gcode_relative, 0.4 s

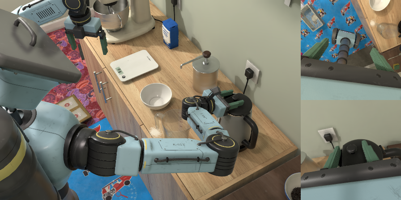R 531 -527 1037, 67 -69 -26, -71 -70 3, 56. L 421 -8 1284, 0 0 -100, 0 -100 0, 110. Camera -395 -546 2056, 62 25 -75, 30 -95 -7

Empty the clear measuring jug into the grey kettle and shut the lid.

T1 G91 G1 X-25.9 Y27.9 Z39.9 A0.0 B0.0 C0.0 S59.8
